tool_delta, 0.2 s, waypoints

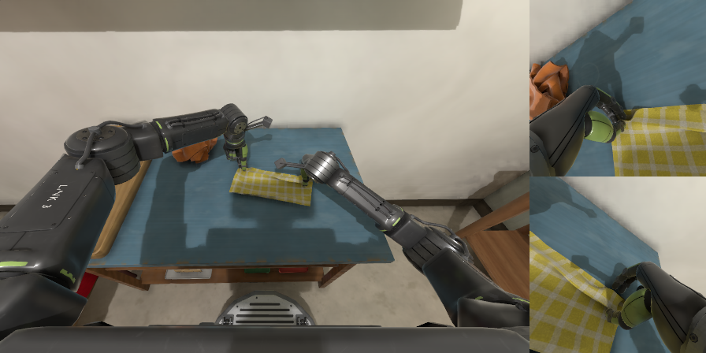R 142 550 429, 1 100 5, 16 -6 99, 36, tips 15 20 124, 23 72 125, 6 72 125, -10 40 66, -21 39 60. L -78 544 474, 11 91 -39, 25 -41 -88, 0, tips 16 -42 123, 24 -55 125, 5 -55 124, -10 -43 56, -22 -42 51. Base. Head 0 51. Camera 1330, 0 78 62, 100 0 0

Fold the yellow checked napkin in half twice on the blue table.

R501500500499500500494t500503500i500497500m500495500r500500501l500500501 L500500500500500500501t500491497i499505498m501503498r500500500l501501501 B500500500 E500499
